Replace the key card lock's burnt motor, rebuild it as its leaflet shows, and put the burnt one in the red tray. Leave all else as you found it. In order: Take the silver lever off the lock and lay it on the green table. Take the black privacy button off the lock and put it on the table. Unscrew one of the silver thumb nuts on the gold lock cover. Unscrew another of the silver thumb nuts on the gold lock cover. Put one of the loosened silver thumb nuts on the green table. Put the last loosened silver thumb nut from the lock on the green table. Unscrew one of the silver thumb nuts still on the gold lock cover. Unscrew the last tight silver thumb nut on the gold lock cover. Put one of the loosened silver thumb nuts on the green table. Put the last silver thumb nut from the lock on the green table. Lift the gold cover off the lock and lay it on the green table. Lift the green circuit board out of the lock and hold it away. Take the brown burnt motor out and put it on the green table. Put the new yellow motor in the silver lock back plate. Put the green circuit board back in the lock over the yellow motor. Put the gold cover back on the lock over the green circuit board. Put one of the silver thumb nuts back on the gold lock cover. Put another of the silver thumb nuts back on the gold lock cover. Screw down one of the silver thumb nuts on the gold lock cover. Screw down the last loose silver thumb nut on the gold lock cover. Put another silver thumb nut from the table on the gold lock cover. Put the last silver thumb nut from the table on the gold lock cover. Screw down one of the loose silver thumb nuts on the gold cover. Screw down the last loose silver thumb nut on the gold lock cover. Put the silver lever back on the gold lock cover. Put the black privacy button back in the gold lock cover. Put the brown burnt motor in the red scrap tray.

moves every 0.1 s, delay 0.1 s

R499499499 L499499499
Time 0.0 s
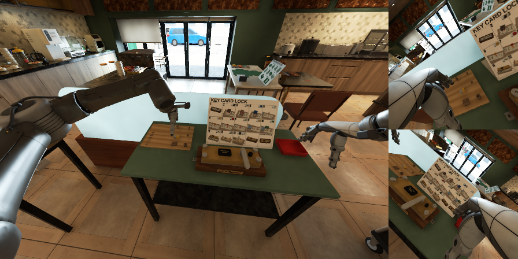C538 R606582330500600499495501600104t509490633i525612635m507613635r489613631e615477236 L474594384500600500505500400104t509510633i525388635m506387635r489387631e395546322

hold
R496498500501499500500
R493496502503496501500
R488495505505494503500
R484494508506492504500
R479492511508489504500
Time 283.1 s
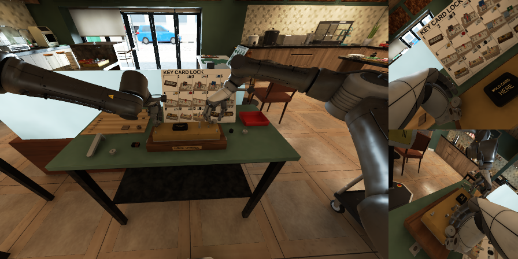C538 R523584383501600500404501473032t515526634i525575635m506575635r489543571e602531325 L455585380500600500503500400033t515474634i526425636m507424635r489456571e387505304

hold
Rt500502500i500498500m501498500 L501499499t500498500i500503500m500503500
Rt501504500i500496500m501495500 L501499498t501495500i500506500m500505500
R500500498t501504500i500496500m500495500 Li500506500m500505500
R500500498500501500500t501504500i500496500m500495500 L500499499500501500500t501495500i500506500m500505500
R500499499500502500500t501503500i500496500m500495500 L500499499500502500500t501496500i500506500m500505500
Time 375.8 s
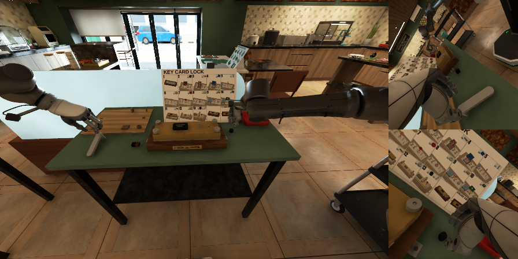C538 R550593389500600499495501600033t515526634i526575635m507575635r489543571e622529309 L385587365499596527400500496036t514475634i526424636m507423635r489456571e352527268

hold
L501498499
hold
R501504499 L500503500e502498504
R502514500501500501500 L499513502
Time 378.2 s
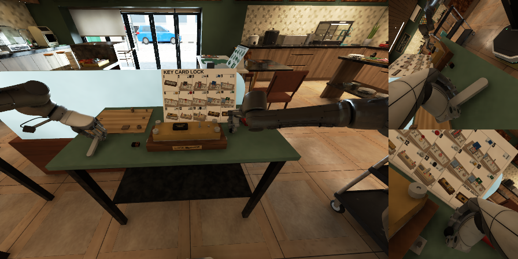C538 R550603389500600500495500600020t515531634i526566635m507568636r489543571e623535310 L385599368500596528400501496022t515469634i526432636m507431635r489456571e352531272

Rt500501500i500499500m500494500 Lt500498499i499503499m500501499
R500499499m500494500 Lt501490497i499507498m500503498r500500499
Ri500500499m500494499 Lt502481495i498510497m500506497r500500497
Rt501507499i499496499m499498499 L501499500t502477493i498512496m499509496r500500497
Rt502516496i499492498m499496497r500501497 Lt502479493r500500497
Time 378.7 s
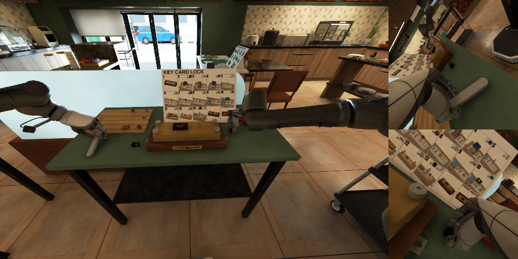C538 R550603389500600500496500600016t515531635i526565636m507560636r489543571e623535310 L385599368500596528400501496019t515468634i526434635m507433635r489456570e352531272

Rt502520494i498491497m499494496r500500497 Lt502480494r500500497
Rt502517495i498490497r500500497 Lt502480494r500500497
Rt501516495i498488496m500495498r500500497 Lt501480494r500500497
R500498499t501516495i498487496r500500497 L501497499t501480493r500499497
R500490499t501517495r500500497 L500492499t501480493r500499497
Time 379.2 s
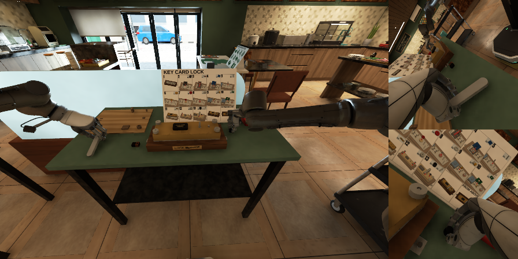C538 R550603389500600500495500600010t516535634i526565636m507557634r489543567e623535310 L385599368500596527400501496018t516468634i526434635m506433635r489456565e352531272

R501480499500499500500t501517495i497487496r500501497 L500484499t501480493
R501469498500496500500t501518494i497487495r500501497 L500473498t501480494i498513496r500499498
R501461499500492500500t501518494i497486495r500501497e500476493 L501463497t501480494
R502453499500487500500t501519494e501473490 L502455498499500500500t501480494r500499499
R500450499500483500500t501520493r500501498 L506451499497500500500t501480494i498512496r499499499
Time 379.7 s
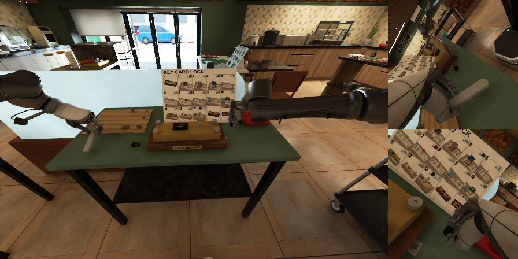C538 R550591389500600500489500599010t516535634i527565636m507557634r489545562e623527308 L385588367500596528400501496018t516468634i526434636m506434635r489455561e352528270

R488457494500481500500t502522493i496484494m499495498 L516453500494500500500t501479494e509486512
R473468487499481500500t501521493r500502499 L528460501493500500500t501479494e512485519
R462482482499482500500t501521493 L541475502493500500500t501479493
R456492479500482500500t501521492m500496498 L549488502493500500500t501479493
R454498478500482500500t501521493 L552496501493500500500t501479493
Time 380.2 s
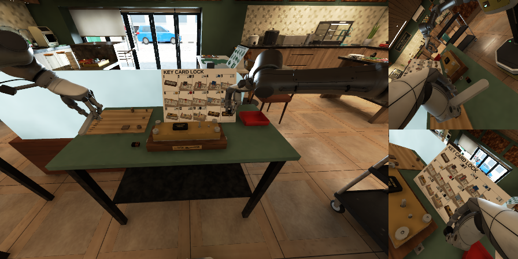C538 R540572385500600500457500590009t516535634i527565636m506557634r489547560e621518306 L396567368500598519400501496018t516468634i526434636m506434635r488454560e356521275

R455500479500482501500t501521493 L553498500494500500500t501480493e514496524
R462507482500485501500t501521493 L553499500494500499500t500480493e516494524
R471514486500490501500t501521493m500497499 L554498501494500499500t500480493m500508497e519495527
R484519492499495501500t501521493i496483494 L553498502494500500500t500480494e521497529
R494518497t501521493 L552498502494500500500t500480494e523496529
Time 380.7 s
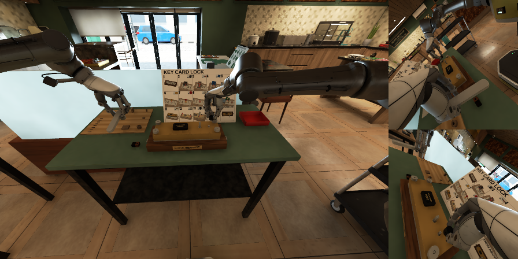C538 R518575375500600500433500575009t516535634i527565636m506557634r489547560e614519314 L424567368500600506400500496018t516468634i526434636m506434635r488454560e364518287

R500510499t501521492i495483493 L552498501494500499500t500480494
Rt501521493 L551499500494499499500t500480494
Rt501521493 L547500500495499499500t500480493
R500499499t501521493 L541500499t500480493e521498520
Rt501521493 L532500498t500480493e517496514
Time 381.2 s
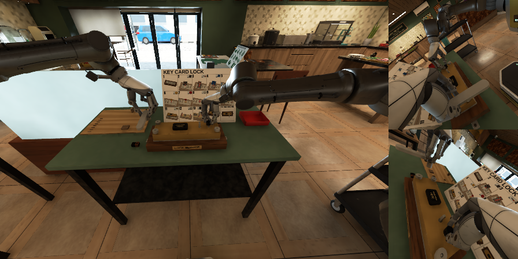C538 R516580374500600499432501574010t516535634i525565636m506557635r489547560e613522315 L451567368500600495400500495018t516468634i526434636m507434635r488454560e376516301

Rt500521493 L523499498t500480494
Rt500521493 L512499499t500480494
R500499499t500521493m500498499 Lt500480494
Rt500521492 L499499499500500500500t500480494
Rt500521492i497482493 Lt500480494
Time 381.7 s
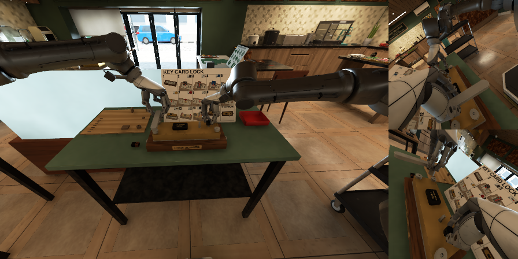C538 R516580374500600499432500574010t516535634i525565636m506557634r489547560e613522315 L461567368500600494400500495018t516468634i526434636m507434635r488454560e381515305

Rt500521493 Lt500480493
R501500500t500521493 Lt500480493
R502502501t499521493 Lt500480493
R502502501t499521493 Lt499480494
R502502501t499521493 Lt499480494i498513496
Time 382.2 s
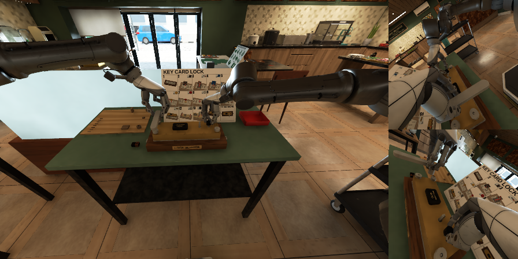C538 R516580375500600499432500574010t516535634i525565636m506557634r489547560e613522315 L461567368500600494400500495018t516468634i526434636m507434635r488454560e381515305

R501503500t499521493 Lt499480494
R500504499t499521493 Lt499480493
R500505498t499521493m500499500 Lt499479493
R500506498t499521493 Lt499479493
R500507498t498521493e498501502 Lt499479493
